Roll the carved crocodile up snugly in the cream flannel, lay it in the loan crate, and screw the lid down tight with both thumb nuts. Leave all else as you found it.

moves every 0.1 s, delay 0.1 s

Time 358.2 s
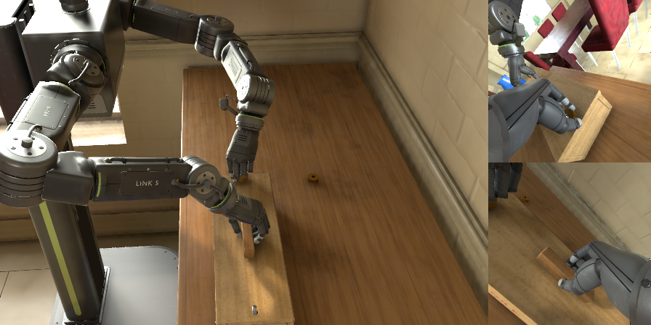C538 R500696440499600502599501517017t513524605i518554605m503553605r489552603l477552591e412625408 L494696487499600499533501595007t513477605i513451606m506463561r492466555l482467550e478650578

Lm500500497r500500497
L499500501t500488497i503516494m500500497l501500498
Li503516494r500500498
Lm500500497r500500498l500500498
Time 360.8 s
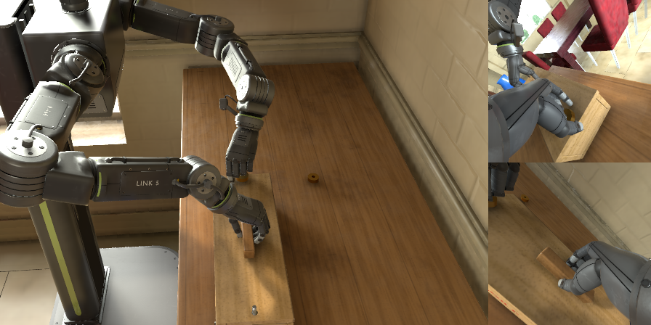C538 R500696440499600502599501517017t513524605i518553605m503553605r490551603l477552591e412625408 L494696488499600500533500595026t512486605i513432604m506463561r492466552l481466547e478650578

Lt500499500i500499500r500500502l500500501
L498499501i500506502l500500501
Li500508502
Li500506501r500501501l501501502
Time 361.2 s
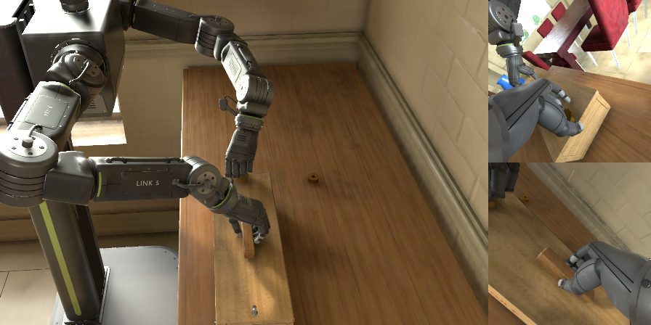C538 R500696440499600502599501517017t513524605i518553605m503553605r490551603l477552591e412625408 L493696488499600500533501595025t513486605i512432605m506464562r492466554l481466549e478650578

Li500505500
Li501504500
Li501504500
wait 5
L499499501t500504500i500499500
L499498501i500498500
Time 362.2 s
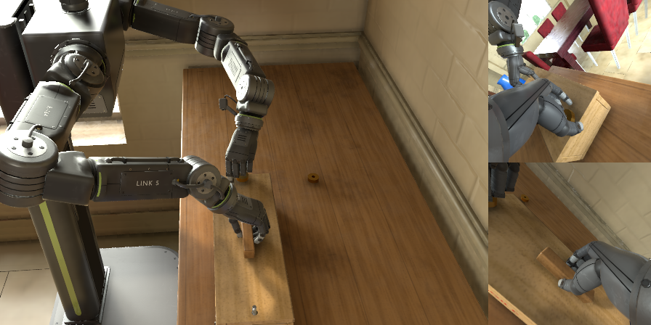C538 R500696440499600502599501517017t513524605i518553605m503553605r490551603l477552591e412625408 L493696488499600499533501595024t512486605i513436606m506464562r492466555l482467550e478650578

L501498500500496500500t500503500i500497500
L503497500500492500500
L506497499501488499500i500498500
L507498499501485499500
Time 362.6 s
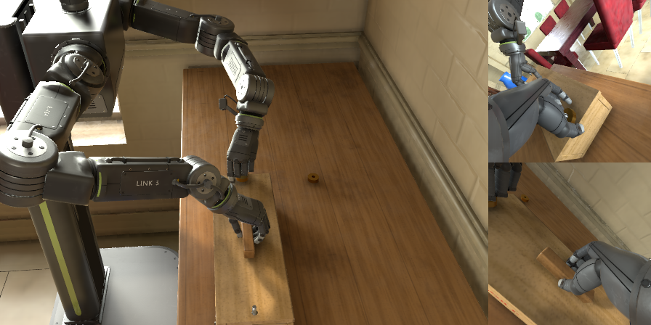C538 R500696440499600502599501517017t513524605i518553605m503553605r490551603l477552591e412625408 L495696487499600500526500597028t512489605i513433605m506464562r492466555l482467550e478649579

L506498499500482499500
L505498500500480499500
L503499501500479499500
L501499501500478500500
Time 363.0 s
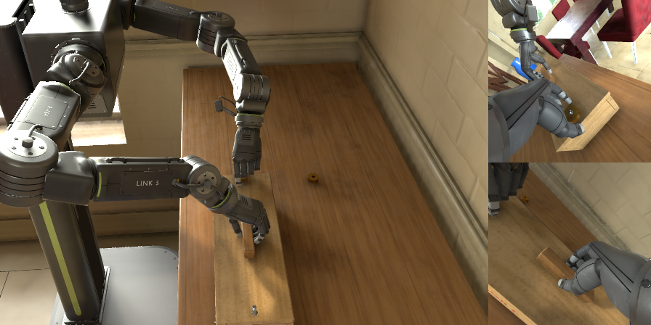C538 R500696440499600502599501517017t513524605i518553605m503553605r490551603l477552591e412625408 L497695487500600501502499600028t512489605i513433605m506464562r492466555l482467550e478647580

L500500501500478500500
L499499501499478500500
L499499501499478500500e500501503
L499499501500479500500e500503501
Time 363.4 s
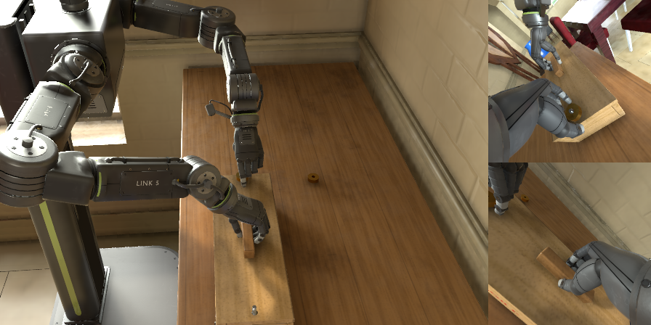C538 R500696440499600502599501517017t513524605i518553605m503553605r490551603l477552591e412625408 L497695487500600500478500597028t512489605i513433605m506464562r492466555l482467550e479645583

L498499501500480500500
R498498501 L498499501500482499500
L498499501500484499500
L498499501500486499500
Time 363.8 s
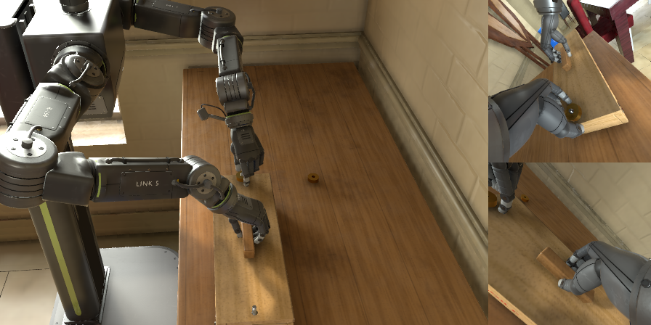C538 R500696440499600502599501517017t513524605i518553605m503553605r490551603l477552591e412626408 L497695487500600501461499592028t512489605i513433605m506464562r492466555l482467550e479646583

L498499501500490500500
hold
hold
hold
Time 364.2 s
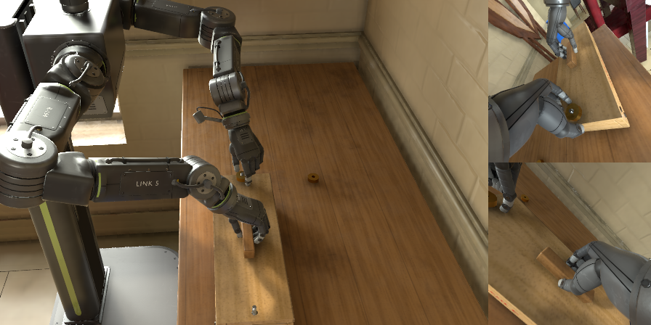C538 R500696440499600502599501517017t513524605i518553605m503553605r490551603l477552591e412626408 L497695487500600501453499588028t512489605i513433605m506464562r492466555l482467550e479646582

hold
hold
R498500501
R498501501
R498502501
R498503501
R498502501t501522492i498484494m501496498 L499499500
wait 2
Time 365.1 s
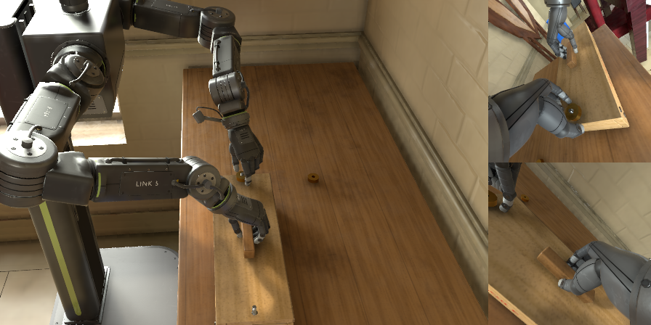C538 R500696440499600502599500517016t513524605i517553605m503553605r489552603l477552591e412626408 L497695487500600501453499588028t512489605i513433605m506464562r492466555l482467550e479646582

Rt501524491m500495499
Rt501525490i501483493r500496498
Rm500495498
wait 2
L499499502t500494500i500506500
L499498502t500488500i500511500
Lt500488500i500512500
Lt500496499i500504499
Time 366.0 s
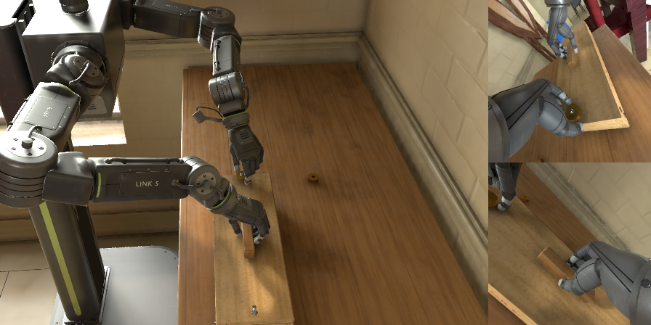C538 R500696440499600502599500517016t513524604i518553605m504553604r489551602l477552591e412626408 L497695487500600501453499588017t512482605i513440606m506464562r492466555l482467550e479646582

Lt501489497i502512497m500500499r500500499l500500499
Lt502479493i503522492m500500497r500500497l500500498
Lt503473490i504528489l501500498
Lm500500497l501500498
Lt503473489i505529488m500500497r500500498l501499498
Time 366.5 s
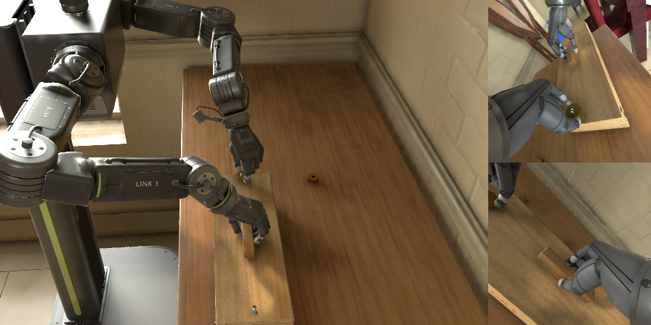C538 R500696440499600502599500517016t513524604i518553605m504553604r489551602l477552591e412626408 L497695487500600501453499588011t513477604i514443605m506464559r492466553l482467548e479646582

Lr500500498
Rr501497499 Lm500500497r500500498l500500498
Li505528488r500500498l500500498
Lt502475490i505527489m500500497r500500498
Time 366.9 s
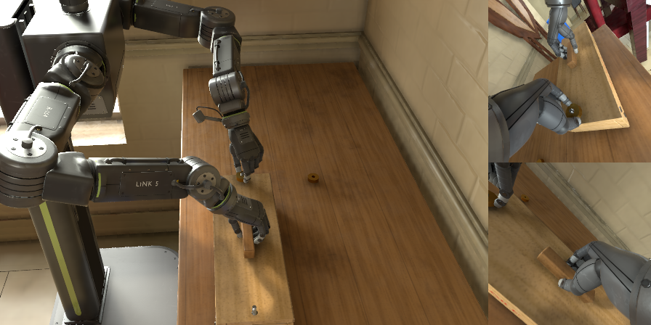C538 R500696440499600502599500517016t513524604i518553605m504553604r490552602l477552591e412626408 L497695487500600501453499588011t513477604i513443605m506463555r492467550l482467545e479646582

L499499501
Lt502476491i504526490m500499498r500499498l500499498
Lt502477491i504525490
hold
Lt501475490i500527488r499499499l500499499
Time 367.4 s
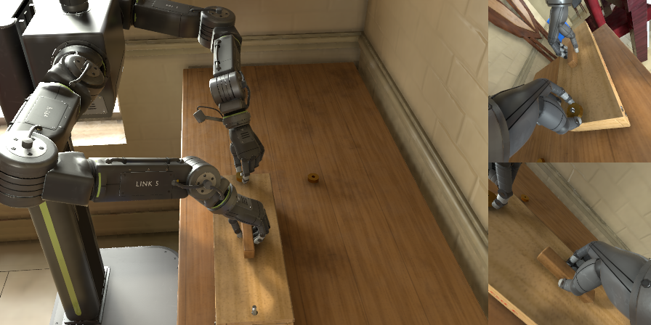C538 R500696440499600502599501517016t513524604i518553604m504553604r490551602l477552591e412626408 L497695487500600501452499588010t513477604i525446605m506463553r492466548l482466543e479646582

Lt501473489i493528487
Rt502526490i499482493r500497499 Lt505473489
Rm500494498 Lt510473489i500526488r500499500
Rt501526489i498480492 L500500501500500500500
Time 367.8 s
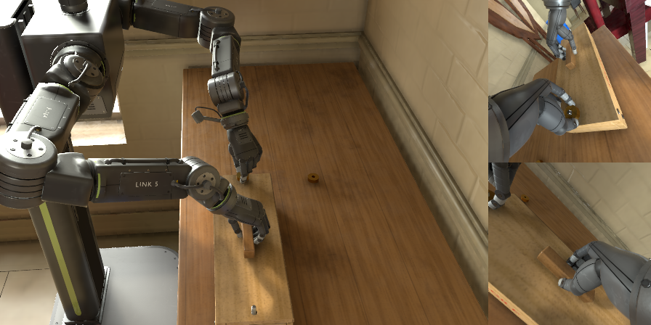C538 R500696440499600502599500517016t514525604i519554605m503553605r490552602l477552591e412626408 L496695487500600500453499588010t509477604i517445605m506463553r491465547l482465543e479646582

L499500501
Lt511473489
Ri502482493
L499499500500500500500
Lt512473489i501526489
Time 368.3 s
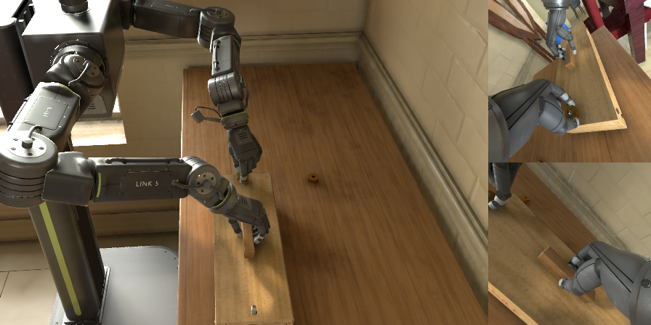C538 R500696440499600502599500517016t513525604i515554604m503553605r489552602l477552591e412626408 L496695487499600500454499589010t510476604i517445605m506463553r492464547l482465543e479646582

hold
hold
Li503524490
hold
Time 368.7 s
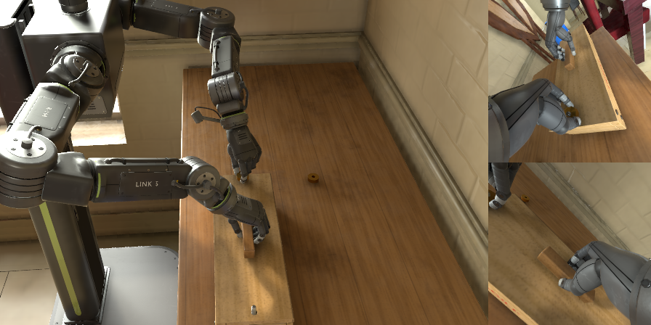C538 R500696440499600502599500517016t513525604i516554604m503553605r489552602l477552591e412626408 L496695486499600500454499589010t514477604i514445605m506463553r492464547l482465543e479646582

Lt504484495i501514496
L499500501t498499500i497503499
Lt498502500i497499500
Rt501525490 Lt500502500i499499500
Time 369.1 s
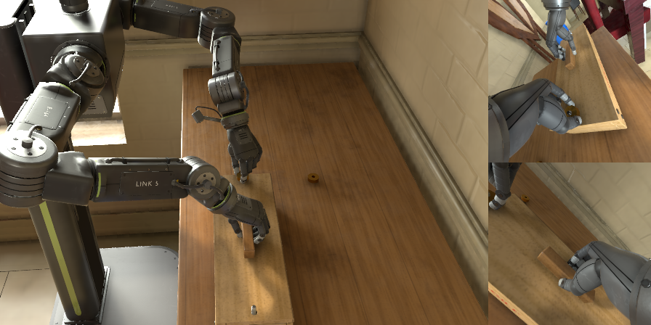C538 R500696440499600502599500517016t513525604i516554604m503553605r489552602l477552591e412626408 L496695486499600500454499589012t513478604i514444605m506463553r492464547l482465543e479646582

Lt501502500i499499500
Lt500502500i498498500
Lt500508500i499492499m500501503r500501502l500501501
Lt499510500i498488499m500500505r500501503l500502504
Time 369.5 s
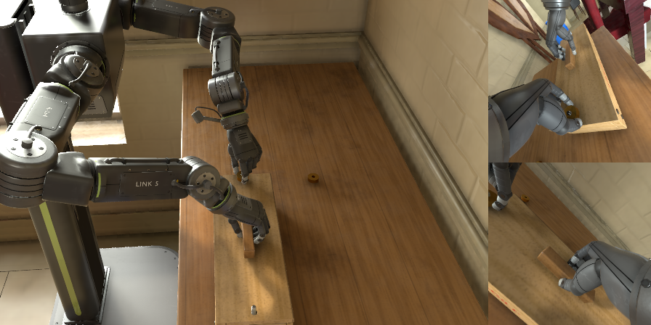C538 R500696440499600502599500517016t513525604i516554604m503553605r489552602l477552591e412626408 L496695486499600500454499589018t513481604i513439605m506463553r492465548l482465543e479646582

Lt499508500i499490499m500500506l500501503
Li500497500m500500505r500501505l501501505
Lt500501500m500500504
Lm500500503r500501504l501500503
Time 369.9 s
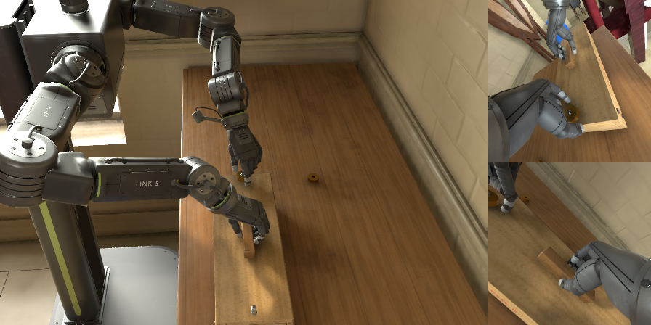C538 R500696440499600502599500517016t513525604i516554604m503553605r489552602l477552591e412626408 L496695487499600500453499589029t513489604i512432605m506463561r492466553l482467548e479646582

Lr500500502
Ll500500501
L499498501r500500501
L501496502
L501492503500499499500
L501489503
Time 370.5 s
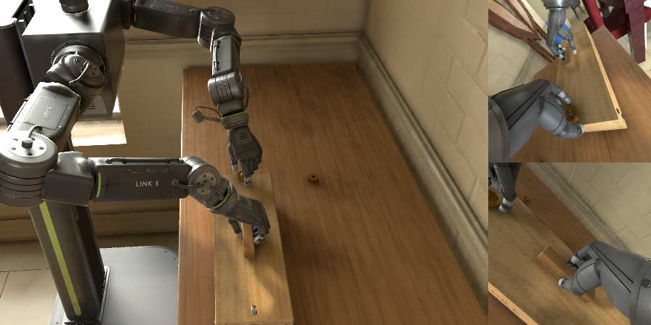C538 R500696440499600502599500517016t513525604i516554604m503553605r489552602l477552591e412626408 L496695487499600500454499589029t513489604i512432605m506463562r492466555l482467550e479646582

L500486502
L500485501500500500500
Rt500525490 L499486501
L499491501
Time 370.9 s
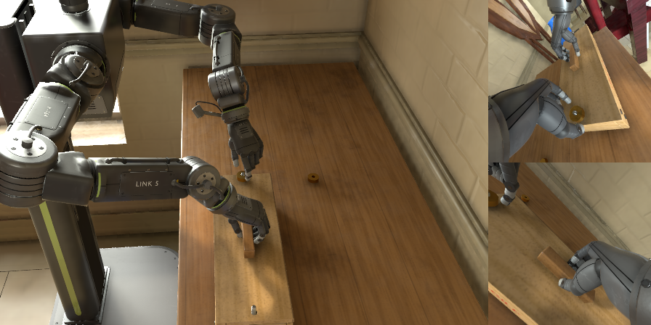C538 R500696440499600502599500517016t513525604i516554604m503553605r489552602l477552591e412626408 L497691487500600500453500588029t513489604i512432605m506463562r492466555l482467550e479643583

hold
hold
hold
hold
Lt500502500i501498501m499500503
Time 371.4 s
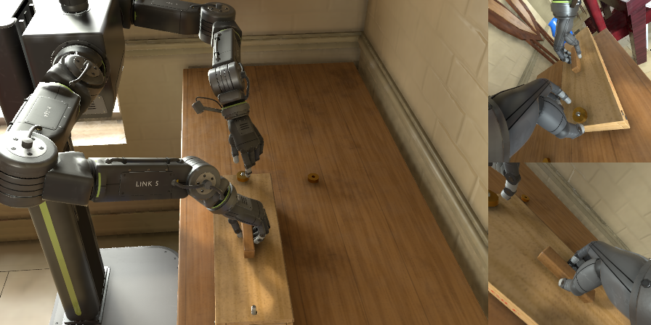C538 R500696440499600502599500517016t513525604i516554604m503553605r489552602l477552591e412626408 L497689487500600501453499588029t513489604i512432605m506463562r492466555l482467550e479643583

Lt500508501i503491502m499498517
Lt500515500i504487501m498480535
Lt500518499i505483498m500461537
Lt500514498i505488497m501451524
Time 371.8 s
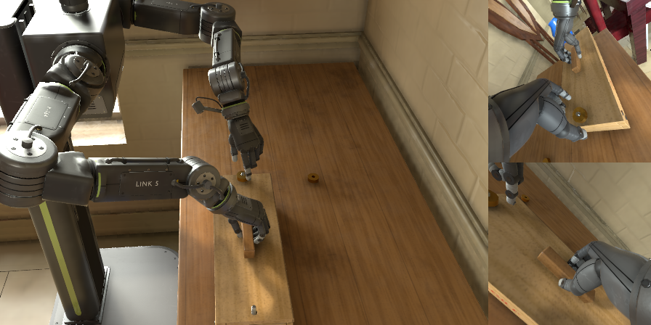C538 R500696440499600502599500517016t513525604i516554604m503553605r489552602l477552591e412626408 L497689487500600501453499588058t513503605i516418606m504446597r492466555l482467550e479643583

Lm502469508
Lm501482501
hold
hold
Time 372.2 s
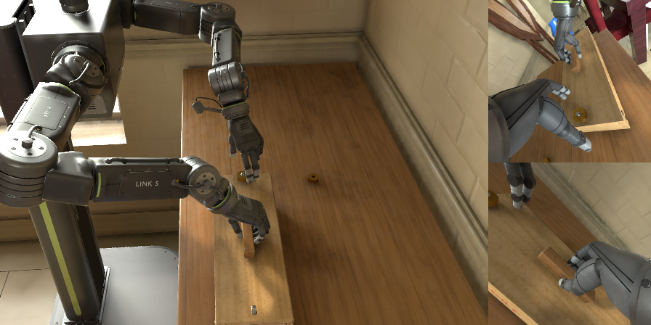C538 R500696440499600502599500517016t513525604i516554604m503553605r489552602l477552591e412626408 L497689487500600501453499588081t513510603i520411604m505411605r492466555l482467550e479643583

hold
hold
hold
hold
hold
Rt499524491r500497499
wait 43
Rt498525490r500498500
hold
hold
hold
Rt499525490i501482493r500497499
hold
hold
Ri500483494
hold
R499501501500500500500
hold
Rt499524491i499484494
hold
hold
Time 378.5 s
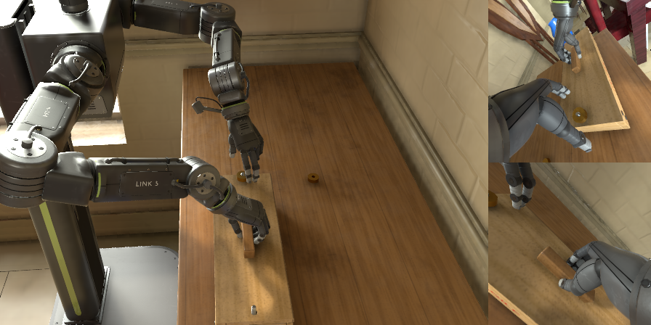C538 R500696440499600502599500516016t513524604i518554605m503553604r489552603l477552591e412626408 L497689487500600501453499588081t513511603i520411604m505410605r492466555l482467550e479643583

hold
hold
hold
hold
hold
hold
hold
hold
hold
hold
hold
hold
Rt499523491m500495498
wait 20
Rt500524491r501496499
hold
hold
hold
hold
hold
L499501500t500491502i500510502m500505500
L500503500500499500500t500485502i500516502m500511500
L500505500500498500500t500485501i500515501m500511500
L500506501500497500500t500490500i500511500m500511500
L499507501499496500500t500492499i500504500m500512500
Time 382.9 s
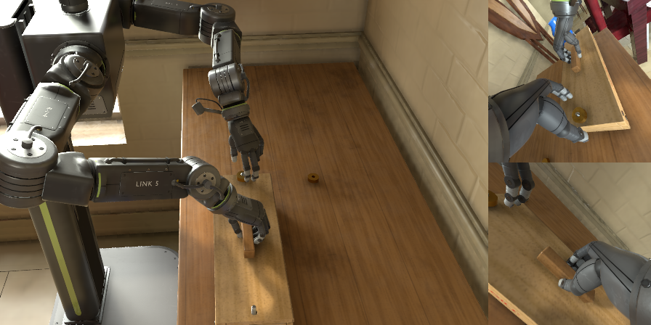C538 R500696440499600502599500516016t513524604i518554605m503553604r489552603l477552591e412626408 L497690487500600501451499587057t513495605i520428605m505422605r492466555l482467550e479644582

L499507501499496499500t500496500i500504500m500511500
L500508501499496499500t500495500i500504500m500505500
L500507501500497500500i500501500
L501507501500497500500t500489499i500504500m500504499r500500499l500500499
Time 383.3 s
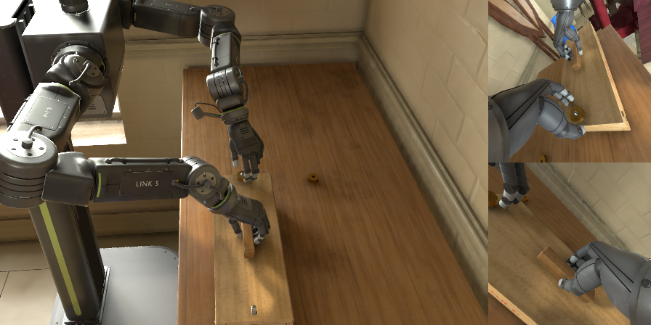C538 R500696440499600502599500516016t513524604i518554605m503553604r489552603l477552591e412626408 L497693487500600500448500585044t513489605i520432606m505432606r492466555l482467550e479645582

L501505501t500501500i500501500m500501500r500499500l500500501
L501504501500498500500t500493499i500505499m500505499r500500499l500500499
Lt500504500i500499500m500499500r500500501l500500501
Li500499500m500499500
